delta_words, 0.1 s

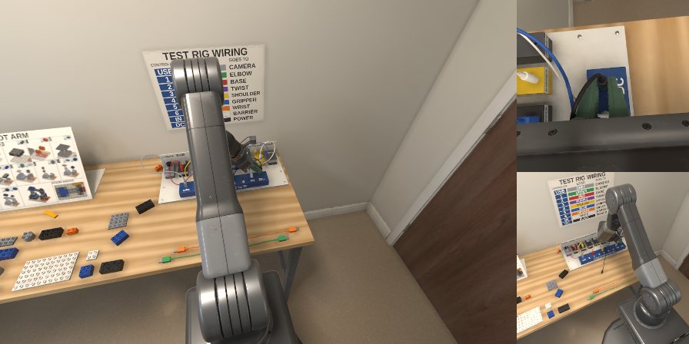R 2 674 710, 62 78 12, 20 0 -98, 11. Base. Head -12 44. Camera 755, 0 70 72, 100 0 0

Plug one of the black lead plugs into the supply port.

R left 1 down 7 near 1 close 11 B500500500 E500499
